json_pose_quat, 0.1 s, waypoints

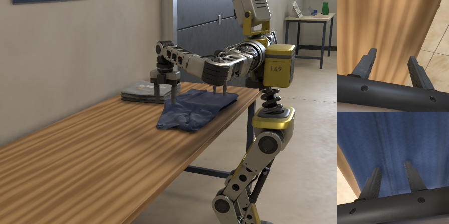R 293 -359 863, 0 0 -100, 100 -6 0, 44. L 322 373 1003, 1 1 -100, -100 6 -1, 60. Base. Camera -310 1917 1457, 36 -89 -29, -93 -37 -1
{"right": {"position": [0.293, -0.359, 0.863], "rotation": [0.001, 0.727, 0.687, 0.000], "gripper": 0.044}, "left": {"position": [0.322, 0.373, 1.003], "rotation": [0.005, -0.686, 0.728, 0.000], "gripper": 0.060}, "base": [0.000, 0.000, 0.000]}

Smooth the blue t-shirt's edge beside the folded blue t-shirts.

{"right": {"position": [0.291, -0.359, 0.858], "rotation": [0.001, 0.729, 0.685, -0.001]}, "left": {"position": [0.322, 0.372, 1.003]}}
